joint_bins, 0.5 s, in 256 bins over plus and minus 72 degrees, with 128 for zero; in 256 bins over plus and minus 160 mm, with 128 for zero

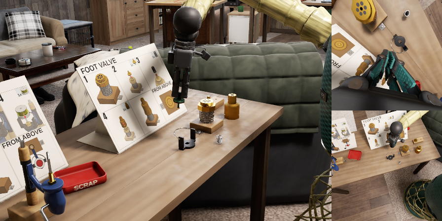R joints 119 32 71 115 104 77 -102, 651 -23 970, 12 -1 -99, 1 100 -1, 4. Torso joints 531. Base. Camera 595 1180 1382, 8 -93 -37, -100 -7 -3

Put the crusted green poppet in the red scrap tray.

124 109 127 108 118 122 129 1 128 128 128 128
